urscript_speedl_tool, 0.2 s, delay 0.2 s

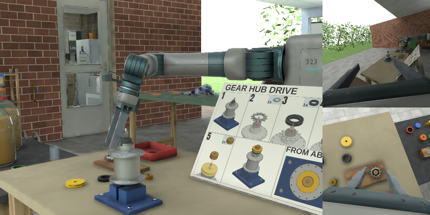R -163 259 1182, -32 94 -10, -30 0 96, 72. L 550 31 535, -97 10 20, 20 -4 98, 128. Base. Camera 333, 0 12 99, 100 1 0

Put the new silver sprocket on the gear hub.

speedl(in_tool([-0.011, 0.006, 0.025, 0.20, 0.00, -0.56]), a=5) # right
rq_move(112) # right
speedl(in_tool([0.000, 0.000, 0.000, 0.00, 0.00, 0.00]), a=5) # left
rq_move(0) # left
set_base([0.000, 0.000, 0.00])
